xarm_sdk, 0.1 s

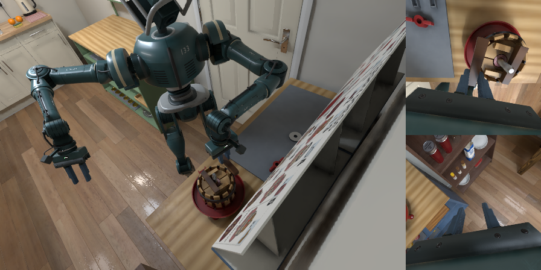R 407 -469 1060, 49 -6 -87, -13 -99 0, 40. L 493 74 1018, 0 0 -100, 31 -95 0, 19. Base. Camera 924 -15 1701, -64 5 -76, 26 95 -16
right.set_servo_cartesian([407.3, -469.2, 1059.5, -179.9, -29.9, -7.5])
right.set_gripper_position(310)
left.set_servo_cartesian([493.0, 73.8, 1018.3, 179.9, 0.0, 17.9])
left.set_gripper_position(146)
base.move(0.0, 0.0, 0.0)

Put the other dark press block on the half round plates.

right.set_servo_cartesian([407.3, -469.2, 1059.5, -179.8, -29.9, -7.5])
left.set_servo_cartesian([504.8, 51.7, 1015.3, 180.0, 0.1, 16.8])
left.set_gripper_position(0)
base.move(-0.1, 0.2, 0.0)
